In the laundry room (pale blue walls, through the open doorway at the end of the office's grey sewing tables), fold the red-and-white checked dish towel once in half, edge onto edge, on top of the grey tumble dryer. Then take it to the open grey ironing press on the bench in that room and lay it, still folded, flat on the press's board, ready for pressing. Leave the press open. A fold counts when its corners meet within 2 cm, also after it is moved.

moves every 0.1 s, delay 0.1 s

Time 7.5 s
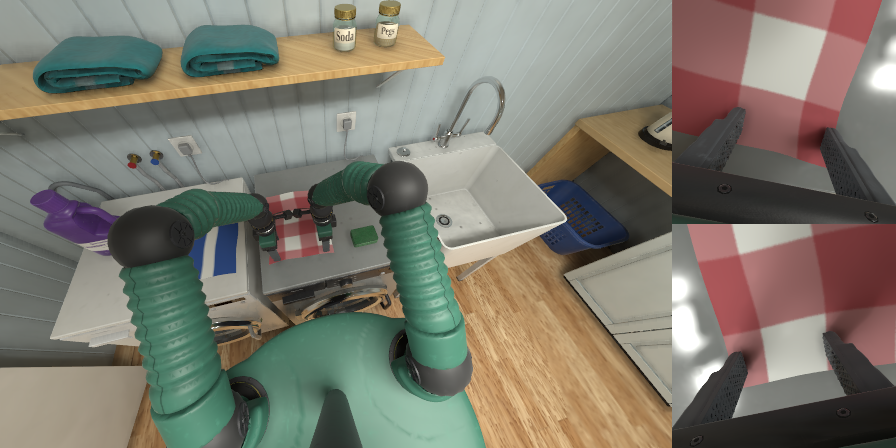C558 R490692350500600500481500598075e526569307 L445691341500600500520500402074e438569286 E486558

R498464512 L498464512
R495463522 L496463522
R493466531 L494467531
R493474534 L493474535
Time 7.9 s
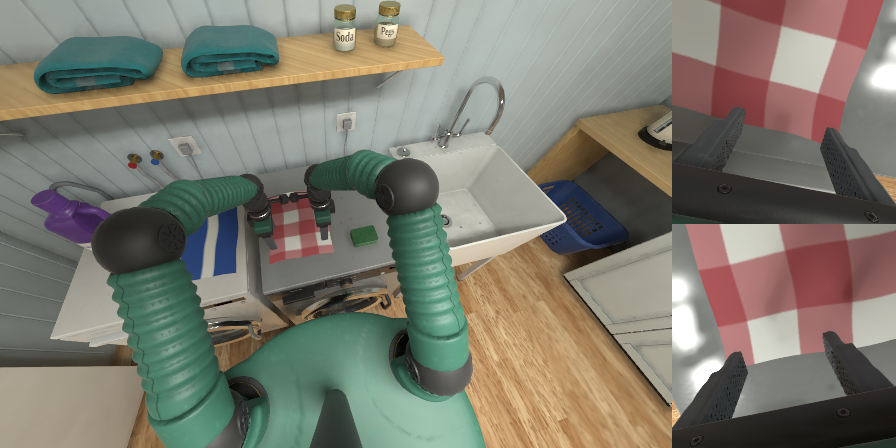C558 R489678358500600500481500598075e528565305 L444677349500600500520500402074e437565284 E486558

R494482532 L494482533
R496489524 L495489524
R498493515 L497493514
R499496506 L499496506
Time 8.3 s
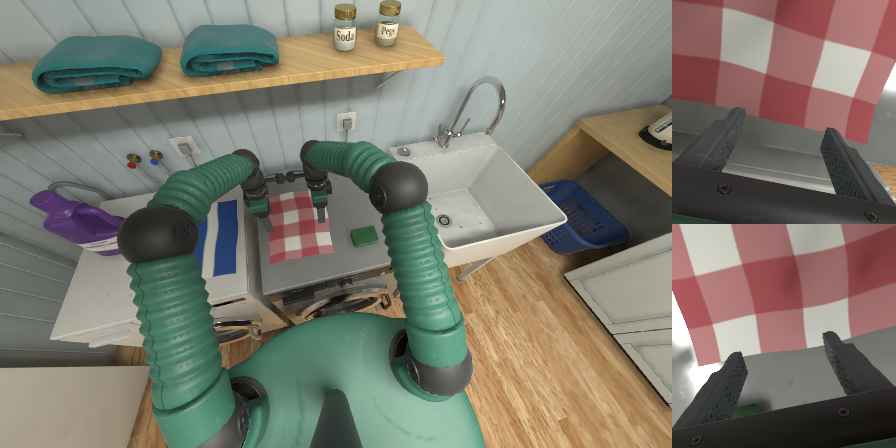C558 R487671369500600500481500598075e527571309 L442671360500600499520499402074e437571288 E486558

R500498501
hold
hold
R500510503 L499510504
R499521507 L498521508501500500500
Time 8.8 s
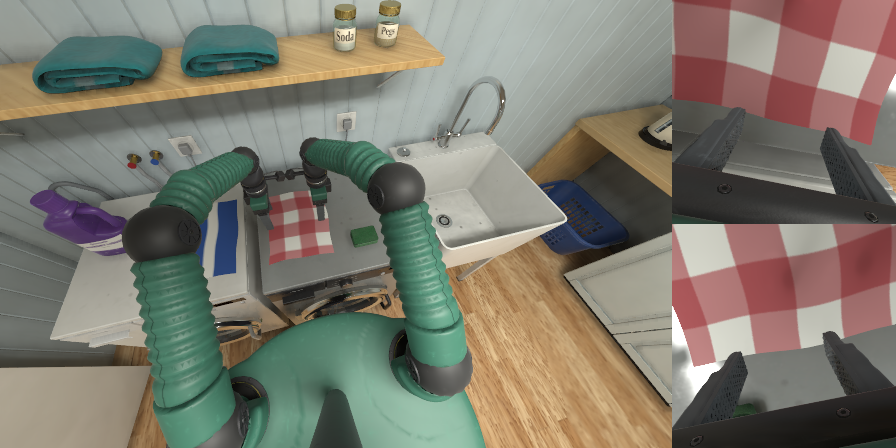C558 R486671371500600500481500598075e526572310 L441670362500600499520499402074e437573289 E486558

R498530510 L498530510
R498532510500499500500 L499532509
R499529506 L499529506
R500524502 L499524503
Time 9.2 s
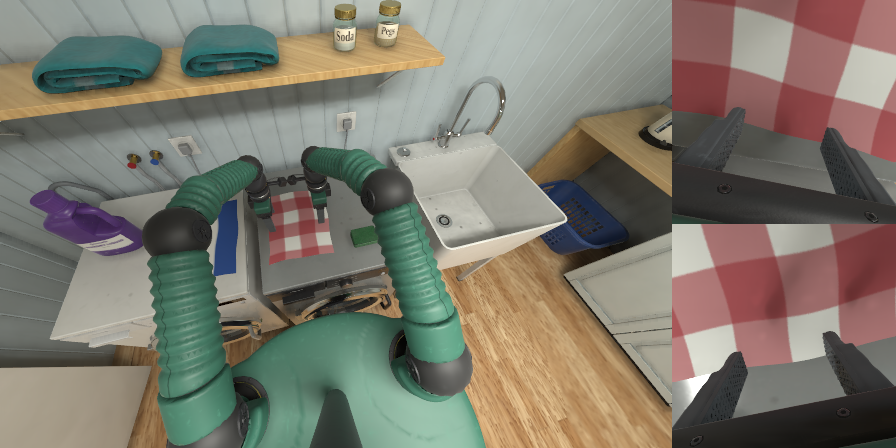C558 R486682374500600499480501598075e524581314 L441682365500600500520500402074e437581294 E486558

R500518500501500500500 L500518500
R500513499 L501513499
R500509499 L501508499
R501506499 L500506499
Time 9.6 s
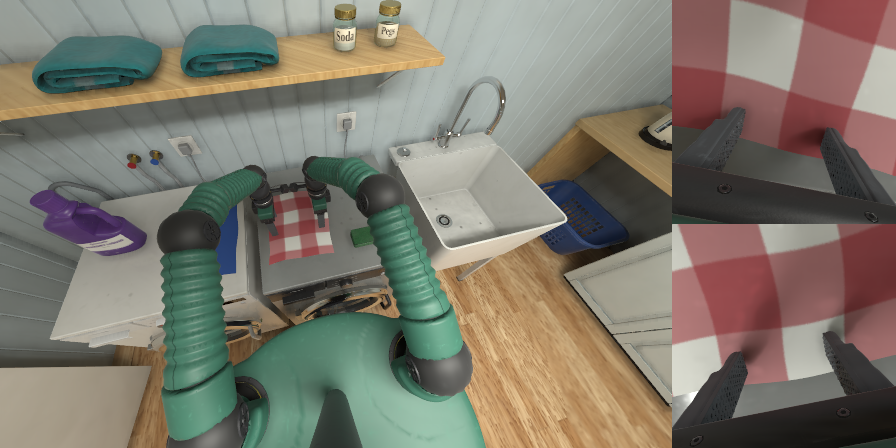C558 R485691375500600500480500598075e523586317 L440691367500600500520500402074e437586297 E486558

R501504499 L500505499
R501503499 L500503499
R501504499 L500504499
hold
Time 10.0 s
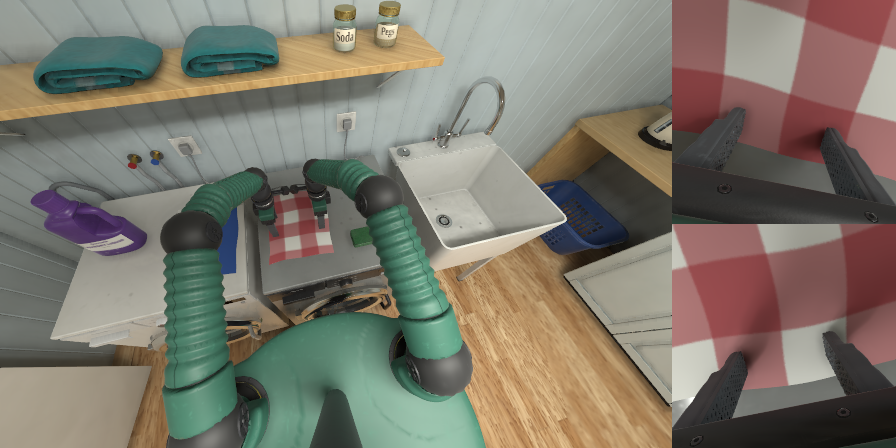C558 R485693376500600500480500598075e523587318 L440693367500600500520500402074e437588298 E486558

hold
hold
R501505499500500500490 L500504499501500500490
L500504498
R501505499500500500490 L500504498500500500490
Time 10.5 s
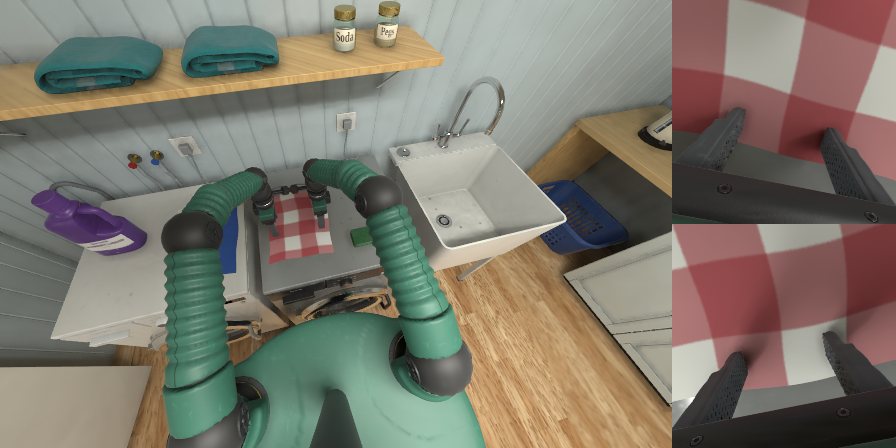C558 R485693376500600500480500598072e522588319 L440693368500600500520500402072e437588298 E486558

R501505499500500500490 L500504499500500500490
R501505499500500500490 L500504499500500500490
R501505498500500500490 L500504499500500500490
R502505498500500500490 L499504499500500500490
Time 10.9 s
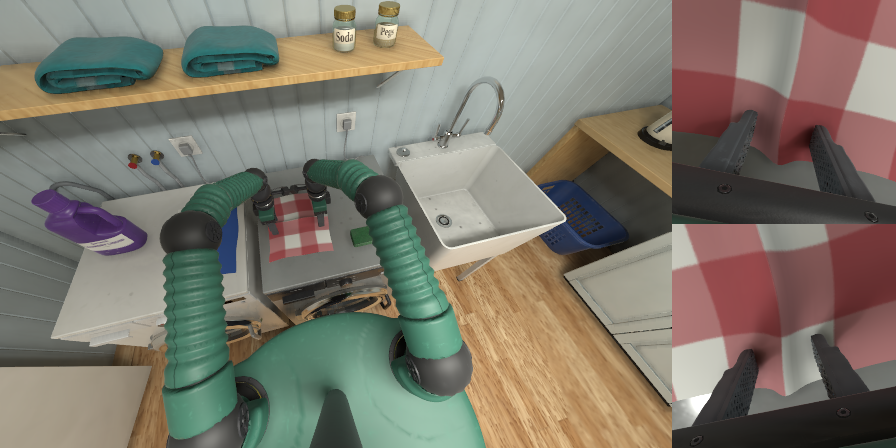C558 R485693376500600500480500598053e522587319 L440693367500600500520500402052e437588298 E486558

R502505499500500500490 L499504498501500500490
R502504499500500500490 L499504498500500500490
R501503499500500500490 L499503498500500501490
R502502499500500500490 L499502499500500501490
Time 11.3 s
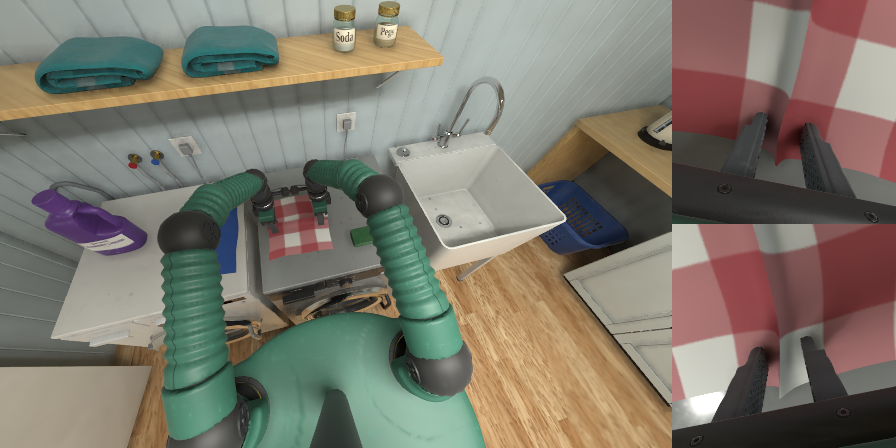C558 R485693376500600500480500598034e523587319 L440693367500600501520500402033e436587298 E486558

R502501499500500500490 L500500498500500500490
R502499498500500500490 L499499498500500500490
R502499498500500500491 L499498498500500500492
R502498498500500500493 L499498498500500500493
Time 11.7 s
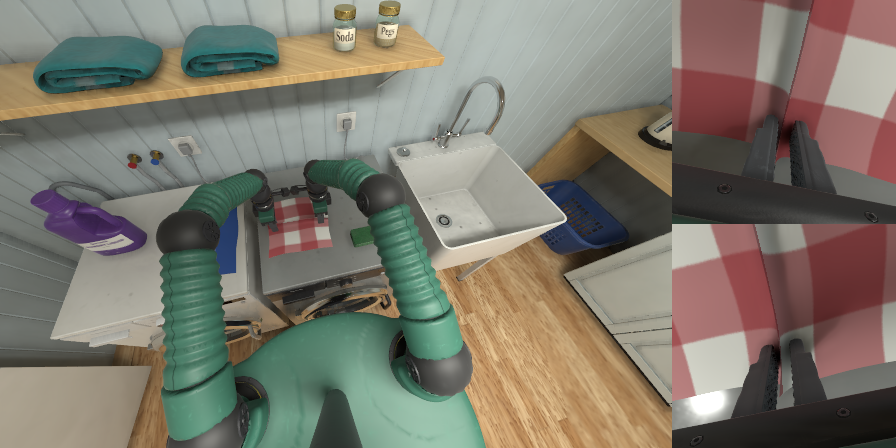C558 R486693374500600500480500598014e523585317 L441693365500600500520500402014e437586297 E486558

hold
R500499498500500500495 L501498498500500500495
hold
hold
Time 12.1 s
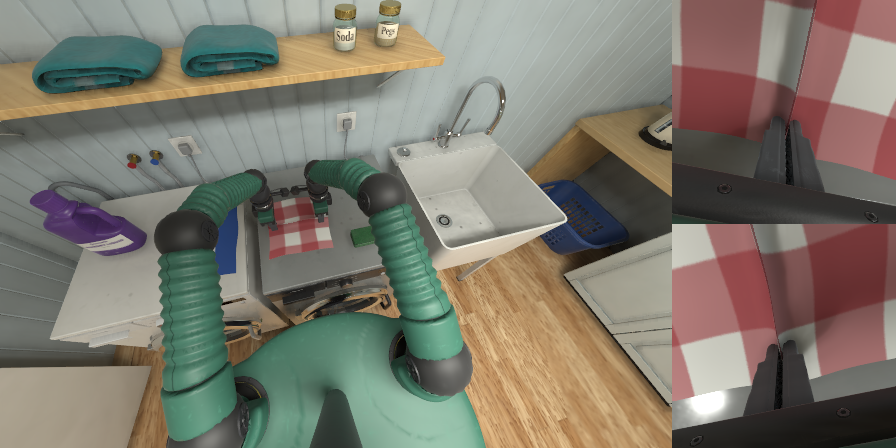C558 R486693374500600500480500598002e524585317 L440693365500600500520500402002e437585296 E486558

R501491499 L500491498
R501482499 L500482498
R501472498500499500500 L501472497501499500500
R501465497 L501465496
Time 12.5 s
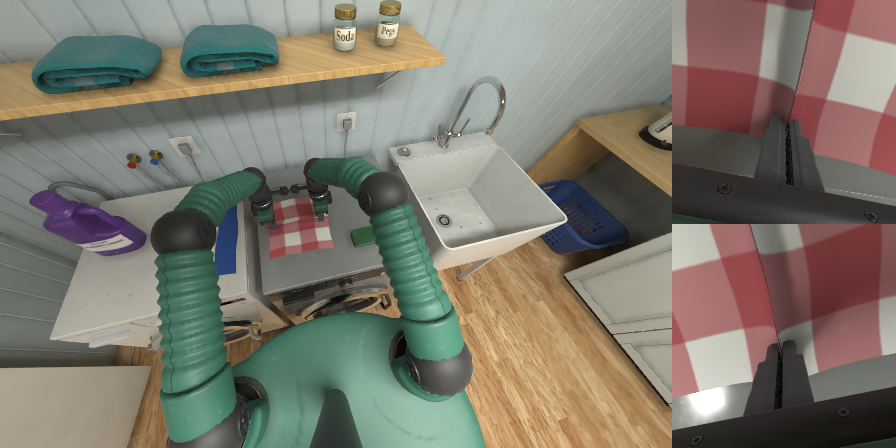C558 R486690373500600500480500598002e524583316 L440689364500600500520500402002e437583295 E486558

R501462497500499500500 L501462495500498500500
R501462498500499500500 L501462495
R501463499500498499500 L501463495499498500500
R502464498 L501464495
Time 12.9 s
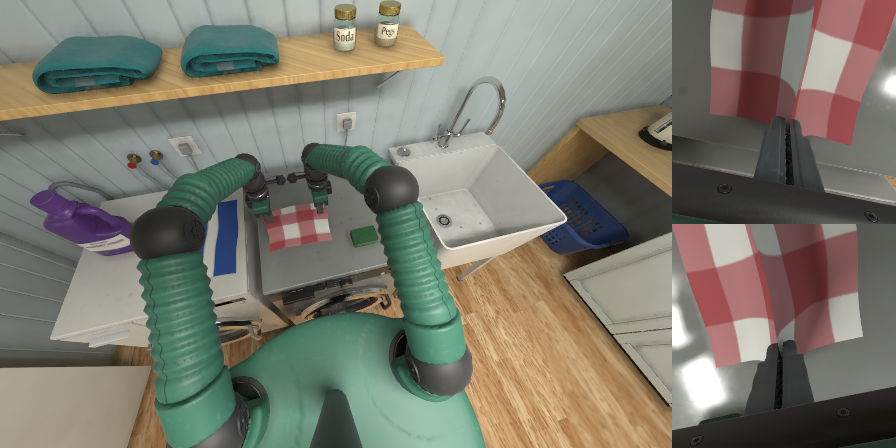C558 R486675373500600500478500598002e526575312 L441674363500600501522501402002e437575290 E486558

R502466498500498500500 L501466496500499500500
R501470498 L500470496500499500500
R501478498 L500477496
R501485499 L500484497500499501500
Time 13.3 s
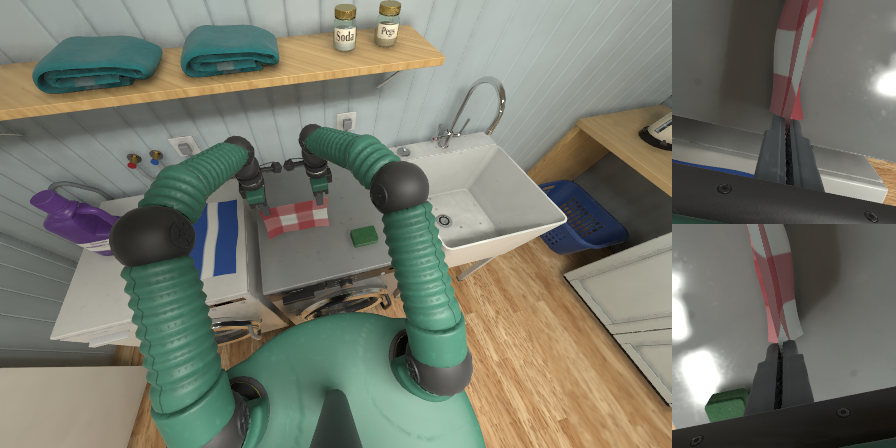C558 R487661373500600501476499597002e527570309 L441661362500600501524501403002e438569286 E486558

R501492500 L500492498
R501496500500499500500
hold
hold
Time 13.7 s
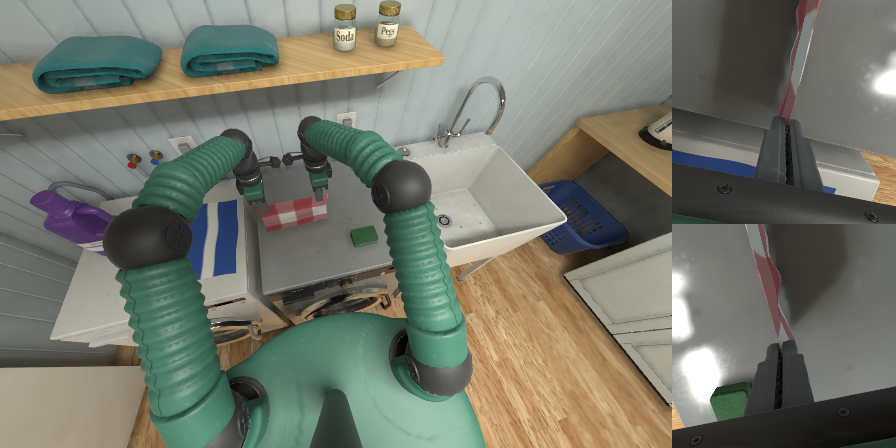C558 R487657373500600500475500597002e528569308 L441657361499600501524501403002e438567285 E486558

hold
hold
hold
hold
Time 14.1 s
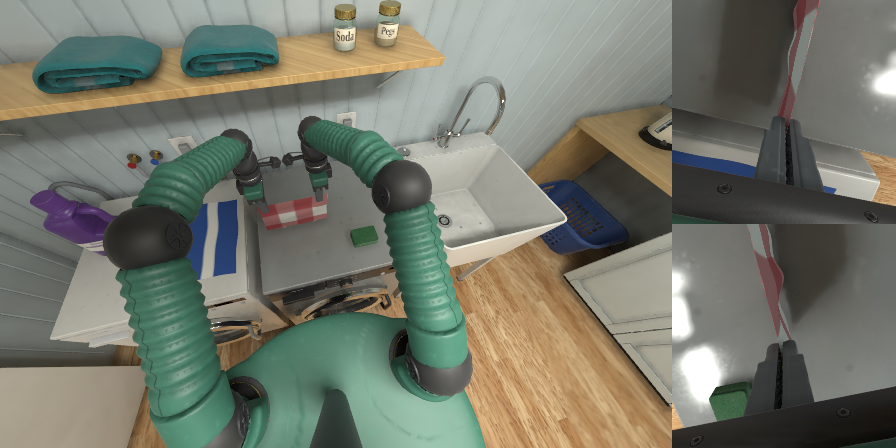C558 R487657373500600500475500597002e528569308 L441657361499600501524501403002e438567285 E486558

hold
hold
hold
hold
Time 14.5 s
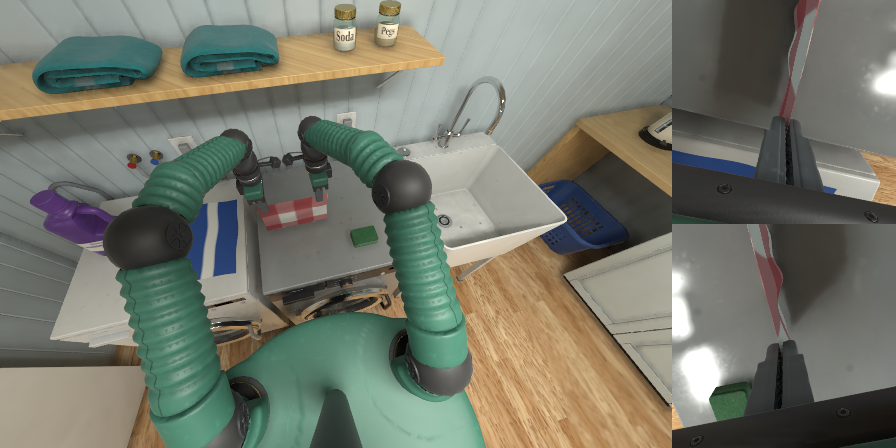C558 R487657373500600500475500597002e528569308 L441657361500600501524501403002e438567285 E486558

hold
R501499497 L500499497
R503502490 L502502490
R505505482 L505505482
